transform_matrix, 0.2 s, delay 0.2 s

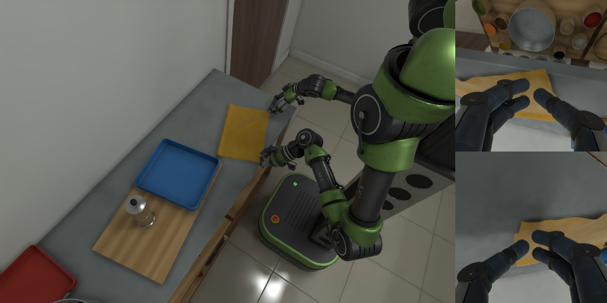R 424 -122 42, 44 46 -77, -53 83 19, 2, tips 0 -11 144, 12 9 146, -12 8 146. L 328 130 41, 57 -17 -81, 7 98 -16, 4, tips 0 11 145, 12 -10 146, -12 -8 146. Base. Camera 184 694 978, 26 -45 -85, -84 -55 4
right matrix: -0.723 -0.532 0.441 0.424 -0.326 0.825 0.461 -0.122 -0.609 0.190 -0.770 0.042; gripper: 0.002; thumb: 0.000 -0.011 0.144; index: 0.012 0.009 0.146; middle: -0.012 0.008 0.146
left matrix: -0.821 0.075 0.565 0.328 -0.030 0.984 -0.173 0.130 -0.570 -0.159 -0.806 0.041; gripper: 0.004; thumb: 0.000 0.011 0.145; index: 0.012 -0.010 0.146; middle: -0.012 -0.008 0.146
base: 0.000 0.000 0.000

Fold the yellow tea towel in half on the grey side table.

right matrix: -0.723 -0.532 0.440 0.420 -0.327 0.825 0.461 -0.122 -0.609 0.190 -0.770 0.053; gripper: 0.009; thumb: 0.000 -0.014 0.145; index: 0.012 0.012 0.147; middle: -0.012 0.012 0.146
left matrix: -0.822 0.075 0.564 0.326 -0.030 0.984 -0.174 0.129 -0.568 -0.160 -0.807 0.051; gripper: 0.009; thumb: 0.000 0.014 0.146; index: 0.012 -0.012 0.147; middle: -0.012 -0.012 0.146
